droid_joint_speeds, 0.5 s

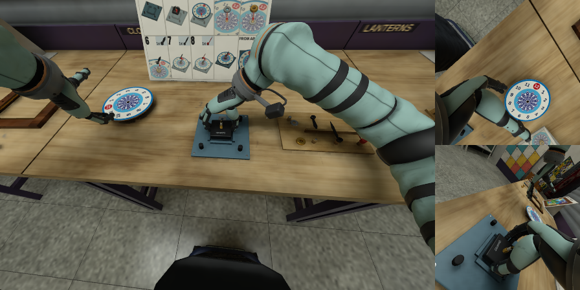R joints 93 39 -46 100 117 -91 14, 516 37 34, 0 0 -100, 0 100 0, 51, tips 13 7 105, 17 70 105, 3 71 105. L joints 124 105 -83 132 -120 95 37, 526 328 116, 89 15 -42, 42 7 91, 81, tips 13 10 103, 18 -89 104, 3 -90 105. Torso joints 79. Base. Camera 272 10 329, 54 8 -84, 10 -99 -4

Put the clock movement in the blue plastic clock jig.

[-0.03, -0.01, -0.01, -0.01, -0.04, 0.02, -0.02, 0.55, 0.000, 0.000, 0.000, 0.000, 0.000, 0.000, 0.000, 0.000, 0.000, -0.01, -0.01, 0.00, -0.01, 0.00, -0.01, 0.00, 0.00, 0.000, 0.000, 0.000, 0.000, 0.000, 0.000, 0.000, 0.000, 0.000, 0.000, 0.000, 0.000, 0.000]
